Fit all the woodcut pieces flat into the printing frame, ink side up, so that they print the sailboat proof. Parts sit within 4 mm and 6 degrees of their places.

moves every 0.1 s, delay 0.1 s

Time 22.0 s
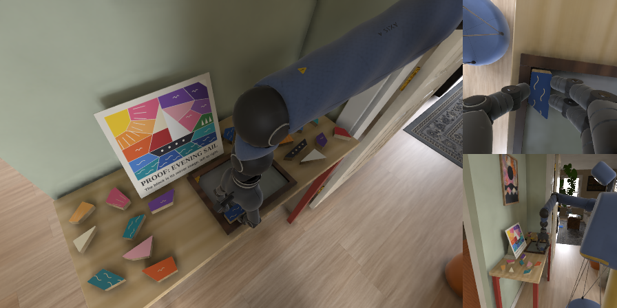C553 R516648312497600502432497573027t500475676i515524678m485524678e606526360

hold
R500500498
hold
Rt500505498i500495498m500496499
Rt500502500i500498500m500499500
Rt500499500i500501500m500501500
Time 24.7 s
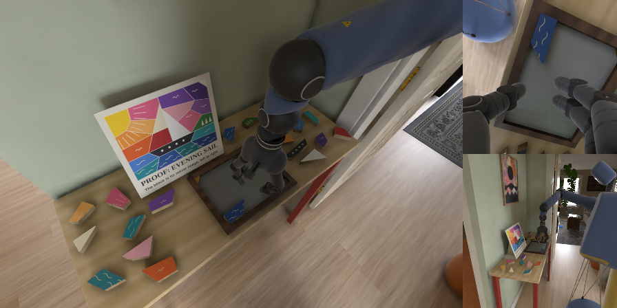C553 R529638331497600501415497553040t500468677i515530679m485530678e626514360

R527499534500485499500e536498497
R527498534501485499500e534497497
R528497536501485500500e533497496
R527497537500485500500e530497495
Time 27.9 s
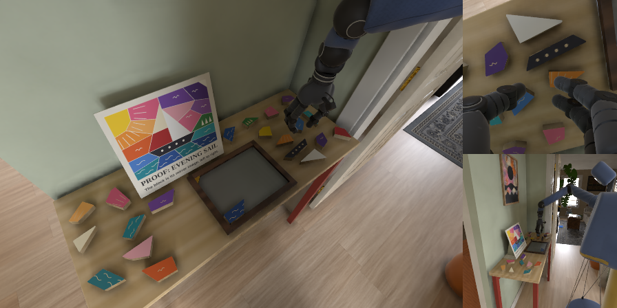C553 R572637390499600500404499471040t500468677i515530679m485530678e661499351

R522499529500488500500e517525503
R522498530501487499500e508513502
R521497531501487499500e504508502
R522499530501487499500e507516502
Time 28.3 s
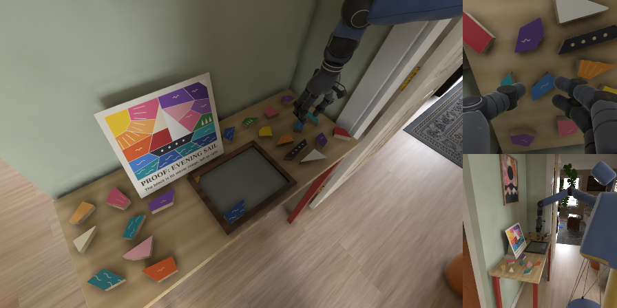C553 R582637404499600499411499454040t500468677i515530679m485530678e668507352

R522505528501488499500e505518503
R519511525501490500500e500513503
R511515515501494500500
R503515504501497499500
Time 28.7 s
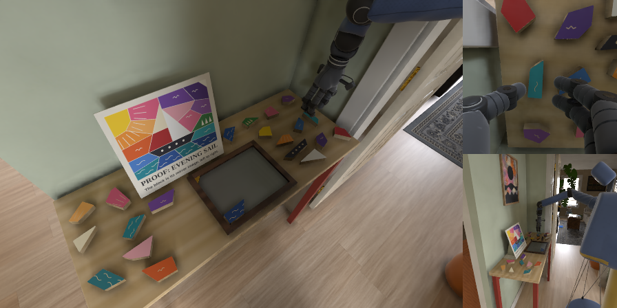C553 R591641417499600499420499440040t500468677i515530679m485530678e670512353

R500508499501499499500
hold
R500499498
hold
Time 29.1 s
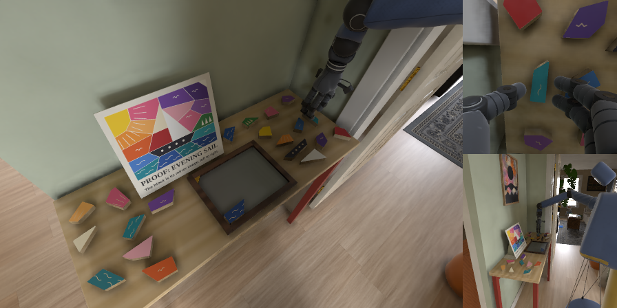C553 R591645417500600500421500439040t500468677i515530679m485530678e669515354

hold
R499501499
R499505498
R500509498
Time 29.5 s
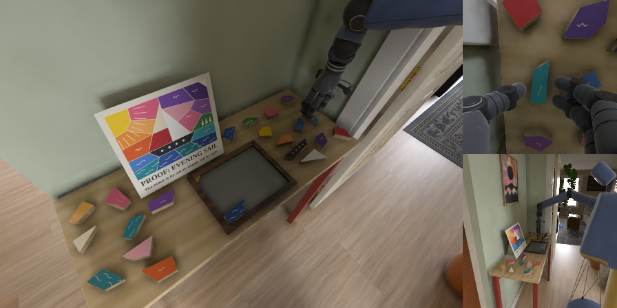C553 R591646417500600500421500439040t500468677i515530679m485530678e669515354

R500511498
R500510498
R499506499e502513503
R499502499
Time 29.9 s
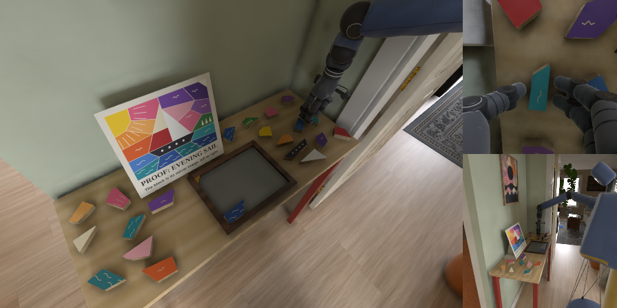C553 R592651417500600500421500439040t500468677i515530679m485530678e669518355

hold
hold
hold
hold
hold
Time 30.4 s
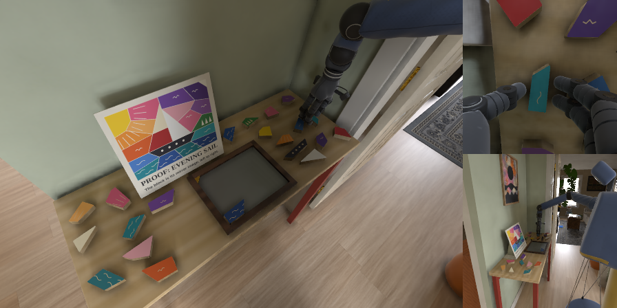C553 R591651417500600500421500439040t500468677i515530679m485530678e670520355

Rt500506500i500494500m500494500
hold
Rt500506500i500494500m500494500
Rt500506500i500494500m500494500
Rt500505500i500494500m500494500
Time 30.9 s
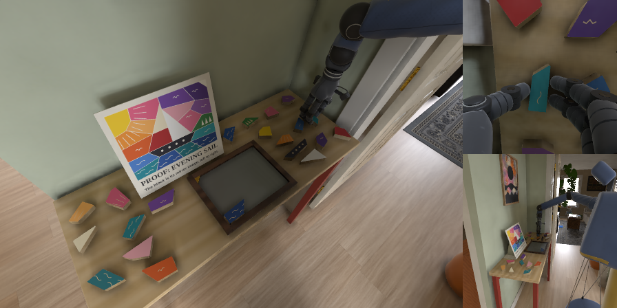C553 R592651417500600500421500439027t500474677i515524679m485524678e670520355

Rt500502500i500494500m500494500
Rt500503499i500497499m500498499
Rt500506498i500496498m500497498
Rt500510496i500494497m500495497
hold
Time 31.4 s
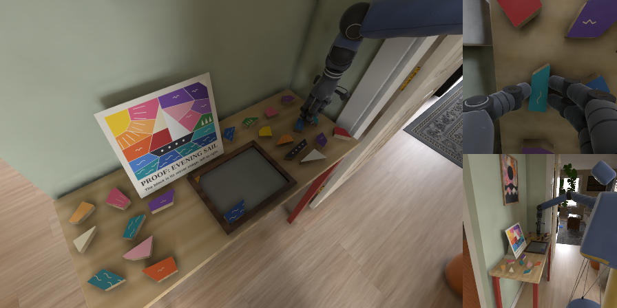C553 R592651417500600500421500439023t500476677i515521679m485521678e670520355

Ri500493498m500493498
hold
hold
hold
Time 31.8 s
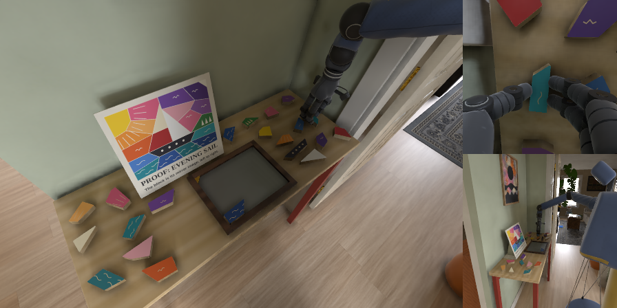C553 R592651417500600500421500439022t500477676i515521678m485522678e670520355

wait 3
R499489499
R497479497
R490474488500496500500
R482475478500490500500
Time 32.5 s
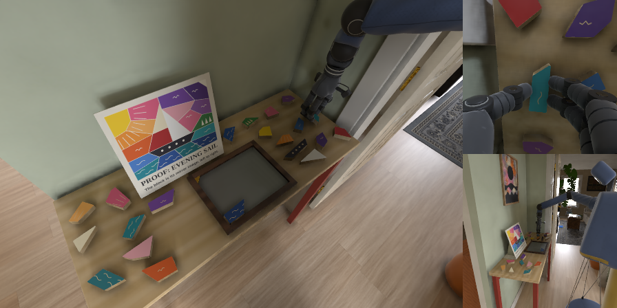C553 R591647417500600500421500439022t500477676i515521678m485522678e670518354

R474482471500486500500e492487499
R469490465500483500500e487490501
R467496462499482500500e486494503
R469498462499482500500e486496503
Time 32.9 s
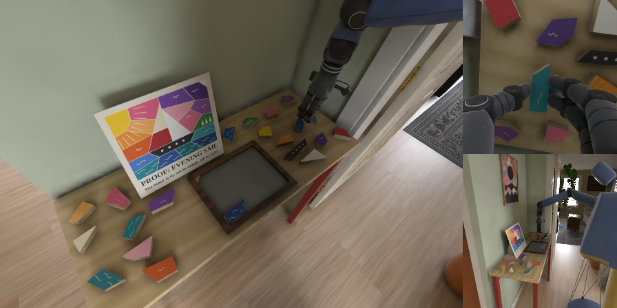C553 R581640405500600501435500424022t500477676i515521678m485521678e668511353

R471499461499482500500e485497503
R471498460499482500500e484497503
R470497462500482500500e482496504
R469498463500482500500e478496504
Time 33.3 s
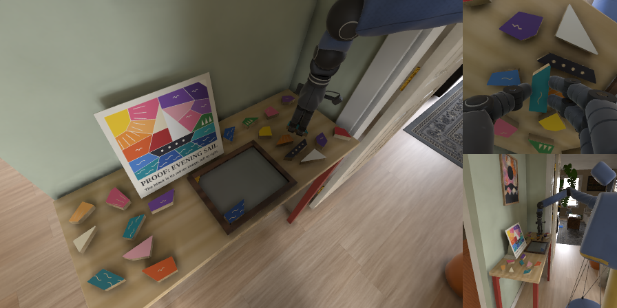C553 R568640388500600500458500409022t500477676i515521678m485521678e661508354

R468499462499482500500e477497504
R467499461499481500500e475498504
R468498462499481500500e474497504
R469498463500482500500e473496503
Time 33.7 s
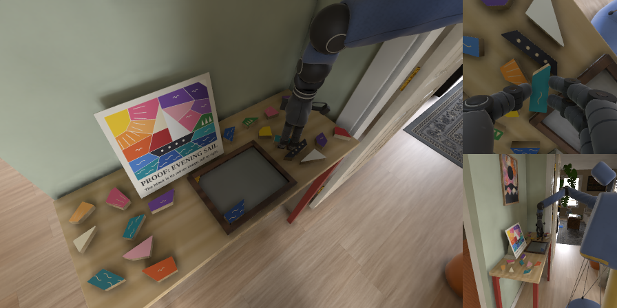C553 R554640371500600500486500401022t500477676i515521678m485522678e650506356

R470499463500483500500e472497503
R469500463499482500500e470499503
R470499464499482500500e470499502
R470499463500482500500e469498501
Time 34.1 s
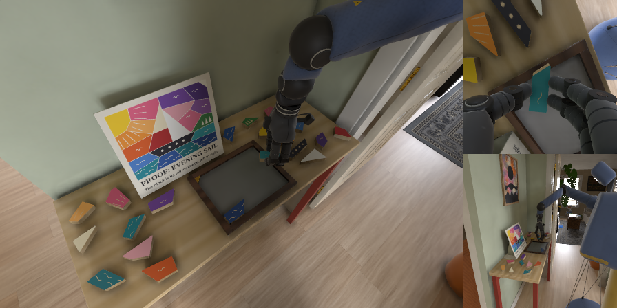C553 R541640355501600500514500401022t500477676i515521678m485522678e636503357

R469498462500482500500e467498500
R468499462499482500500e464498499
R468500463499482500500e463499498
R469501464500482500500e463500497
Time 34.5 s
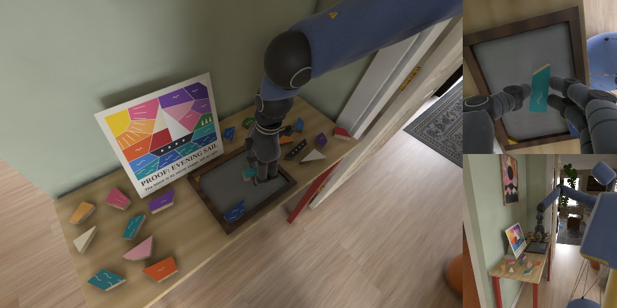C553 R528640339501600500541500409022t500477676i515521678m485522678e620501356

R470502466500483500500e464502496
R472503468500485500500e467502496
R480506475500489501500e475505498
R488509485499493501500
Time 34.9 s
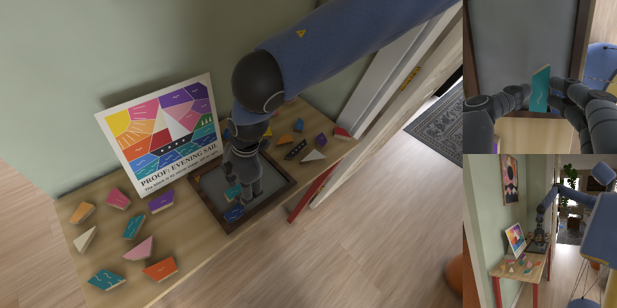C553 R515641324501600501563500422022t500477676i515521678m485521678e603501353

R495506494
hold
hold
R499499498
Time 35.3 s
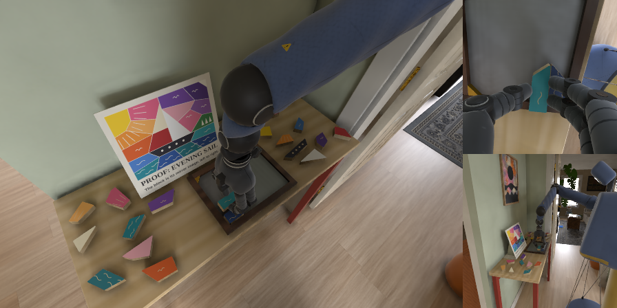C553 R512644320501600500568500426022t500477676i515521678m485521678e599503353

hold
hold
hold
R500500499
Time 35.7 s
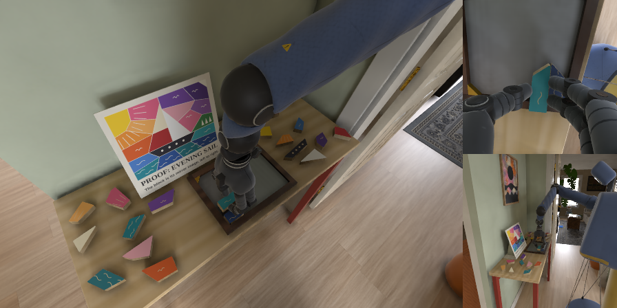C553 R512644320500600500567500426022t500477676i515521678m485521678e599503353

hold
hold
hold
R499500498501500499500
R499502497
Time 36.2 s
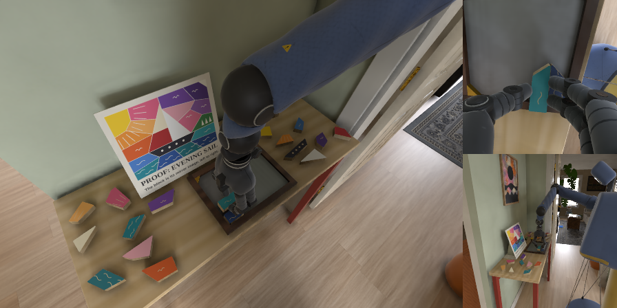C553 R512644320500600500567500426022t500477676i515521678m485521678e599503353

R499503497
R500504498
R501504498
R500502498
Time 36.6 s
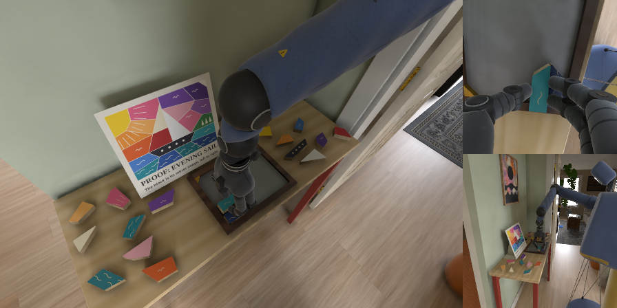C553 R512646319501600500567500426022t500477676i515521678m485521678e597504353

R499501498
R499500497
R499500496
R499500496
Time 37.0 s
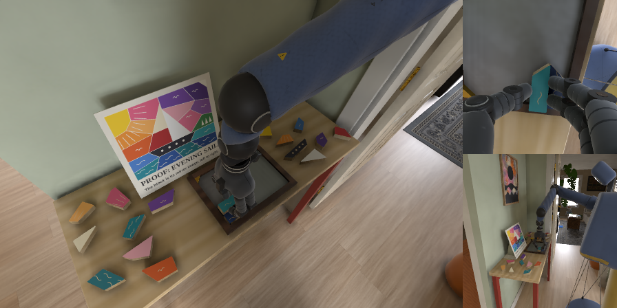C553 R512647319501600500567499426022t500477676i515521678m485521678e597505354

hold
hold
Rt500506498i500495498m500495499
Rt500502500i500498500m500498500
Rt500499500i500501500m500501500
